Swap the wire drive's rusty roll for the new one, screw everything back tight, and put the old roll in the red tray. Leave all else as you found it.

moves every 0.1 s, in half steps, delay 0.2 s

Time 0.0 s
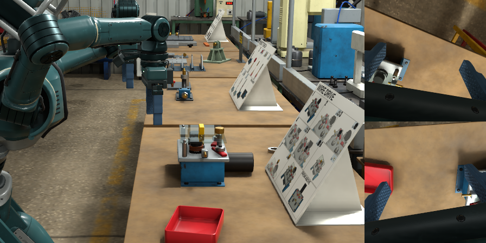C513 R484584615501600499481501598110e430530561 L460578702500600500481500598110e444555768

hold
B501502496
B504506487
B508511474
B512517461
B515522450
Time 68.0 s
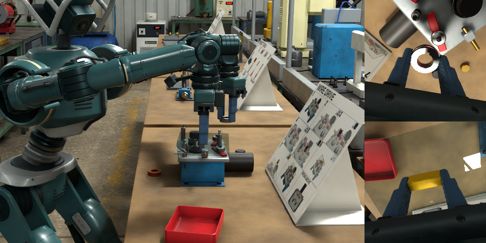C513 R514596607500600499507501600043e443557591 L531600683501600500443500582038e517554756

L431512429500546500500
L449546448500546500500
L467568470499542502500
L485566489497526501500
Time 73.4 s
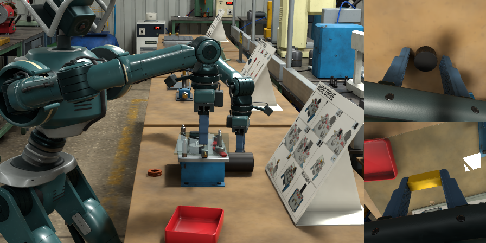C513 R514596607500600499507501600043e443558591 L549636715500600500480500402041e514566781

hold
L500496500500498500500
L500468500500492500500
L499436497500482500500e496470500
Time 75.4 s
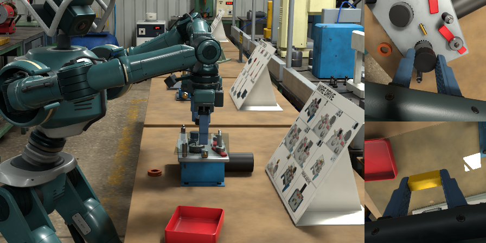C513 R514596607500600499507501600043e443557591 L515599664500600500579500439030e510539741

L495534496500488500500
L500512500
hold
hold
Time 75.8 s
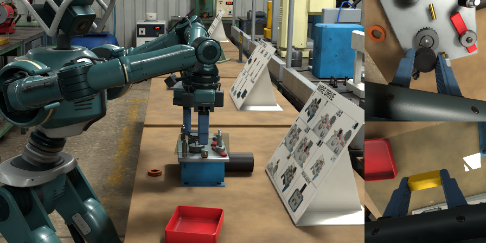C513 R514596607500600499507501600043e443557591 L511606660500600500587500451030e509541734

L506512511
L511526520499500502500
L509526515
L502520505
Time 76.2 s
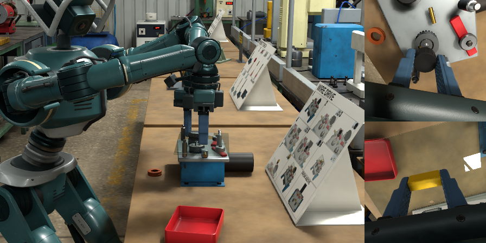C513 R514596607500600499507501600043e443557591 L512608661500600500587500451030e509541735

L498512499
hold
L498502499500500500500
hold
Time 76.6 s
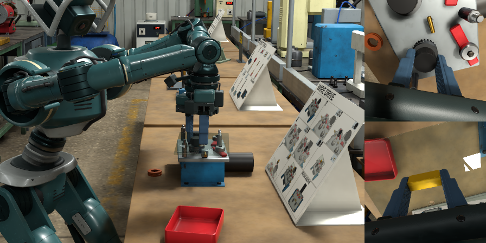C513 R514596607500600499507501600043e443557591 L513612663500600500587500451030e511543736

hold
L499502497500548500500
L499502497500596500500
L499502497500610500500
L499504497500612500500
L499504497500612500500
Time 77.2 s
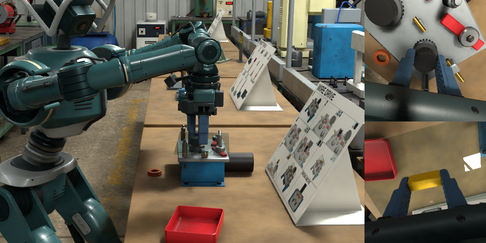C513 R514596607500600499507501600043e443557591 L513612662500600500557500418030e512546737

L499504497500614500500
L498504499500614500500e506516501
L498504499500614500500e504514500
L498504499500614500500e504518500
